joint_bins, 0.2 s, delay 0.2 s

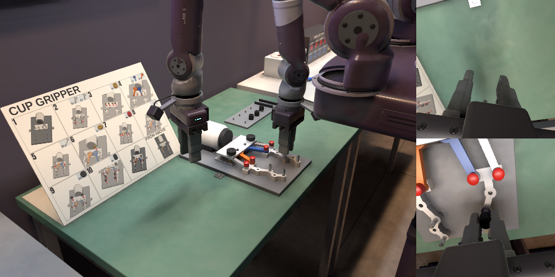R joints -48 54 17 119 0 -10 48, 251 21 60, 0 1 -100, 0 -100 -1, 17. L joints 18 50 1 123 -1 6 -129, 374 289 131, 0 0 -100, -92 39 0, 37. Torso joints 922. Base. Camera -127 858 571, 54 -69 -47, -79 -61 -2

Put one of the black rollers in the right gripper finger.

128 132 129 125 128 127 128 1 128 128 128 128 128 128 128 99 128 128 128 128
